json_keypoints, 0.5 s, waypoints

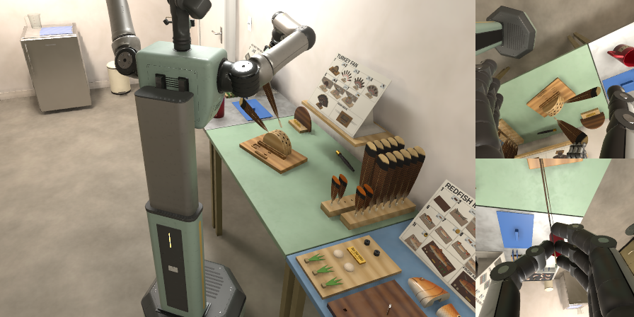R 673 -154 410, 12 32 -94, -82 56 8, 0, tips 0 -9 144, 23 6 146, 0 7 146, -23 7 146. L 479 200 563, 0 0 -100, 99 16 0, 126, tips 0 76 145, 23 -74 147, 0 -74 147, -23 -74 147. Base. Camera -1193 -636 1120, 80 26 -54, 32 -95 1
{"right": {"points": [658.5, -192.7, 522.4, 681.7, -159.7, 409.0, 665.2, -148.4, 410.6], "thumb": [0.0, -8.9, 144.0], "index": [23.0, 5.8, 146.5], "middle": [0.0, 6.7, 146.1], "ring": [-23.0, 7.4, 145.8]}, "left": {"points": [479.3, 200.6, 683.0, 551.0, 211.8, 562.7, 406.8, 188.6, 563.3], "thumb": [0.0, 75.8, 144.9], "index": [23.0, -74.1, 146.5], "middle": [0.0, -74.1, 146.5], "ring": [-23.0, -74.1, 146.5]}, "base": [0.0, 0.0, 0.000]}

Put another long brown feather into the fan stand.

{"right": {"points": [720.8, -93.9, 478.8, 736.9, -73.4, 361.3, 720.6, -61.9, 362.7], "thumb": [0.0, -2.6, 141.1], "index": [23.0, 1.4, 144.6], "middle": [0.0, 3.0, 144.2], "ring": [-23.0, 4.2, 144.4]}, "left": {"points": [479.6, 202.2, 683.1, 551.2, 213.3, 562.8, 406.9, 190.1, 563.5]}, "base": [0.2, 0.0, 0.000]}
